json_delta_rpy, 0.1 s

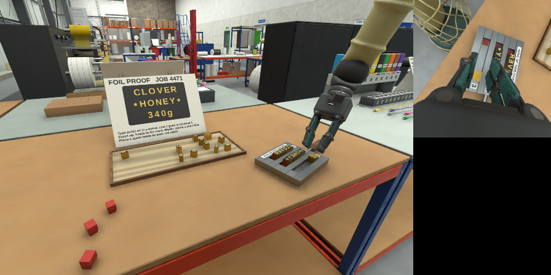R 444 -469 942, -2 55 -84, 100 5 1, 29. Base. Camera 225 105 1210, 72 -55 -43, -61 -80 0

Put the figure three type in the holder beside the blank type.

{"arm": {"position": {"x": 3.6, "y": 3.3, "z": 1.9}, "rotation": {"roll": 0.0, "pitch": -0.1, "yaw": 2.3}}}
